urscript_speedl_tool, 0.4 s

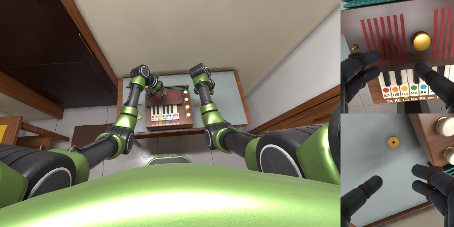R 207 861 480, -2 99 13, -95 -6 30, 37, tips 0 -28 145, 12 27 146, -12 27 147. L -80 848 445, -1 100 0, 99 1 -14, 44, tips 0 31 145, 12 -30 147, -12 -30 146. Base. Camera 1044, 0 93 36, 100 0 0

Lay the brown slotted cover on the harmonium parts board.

speedl(in_tool([-0.001, -0.006, -0.023, -0.30, -0.21, 1.73]), a=5) # right
rq_move(179) # right
set_thumb([0.000, 0.000, 0.000]) # right
set_index([0.000, 0.000, 0.000]) # right
set_middle([0.000, 0.000, 0.000]) # right
speedl(in_tool([0.032, 0.029, 0.001, 0.00, 0.00, 0.20]), a=5) # left
rq_move(166) # left
set_thumb([0.000, 0.000, 0.000]) # left
set_index([0.000, 0.000, 0.000]) # left
set_middle([0.000, 0.000, 0.000]) # left
set_base([0.000, 0.000, 0.000])
